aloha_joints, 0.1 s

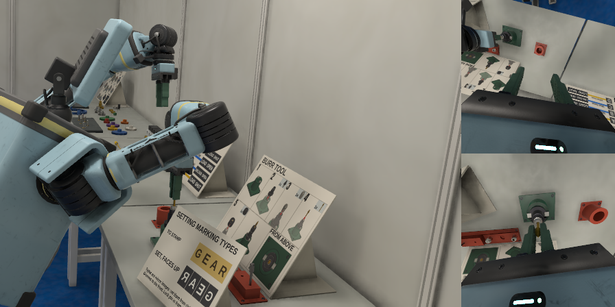R joints -25 145 69 117 117 -78 84, 420 -133 162, 0 0 -100, 18 98 0, 11. L joints 151 18 -79 65 -60 114 -138, 500 88 391, -5 -16 -99, 31 94 -17, 55. Torso joints 376. Camera -438 -1363 634, 63 74 -22, 77 -63 9
[2.636, 0.306, -1.378, 1.142, -1.048, 1.982, -2.403, 0.50, -0.431, 2.538, 1.202, 2.042, 2.036, -1.366, 1.471, 0.10, 0.376]

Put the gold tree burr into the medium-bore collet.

[2.636, 0.306, -1.378, 1.142, -1.048, 1.982, -2.403, 0.50, -0.434, 2.538, 1.199, 2.045, 2.032, -1.362, 1.473, 0.00, 0.376]
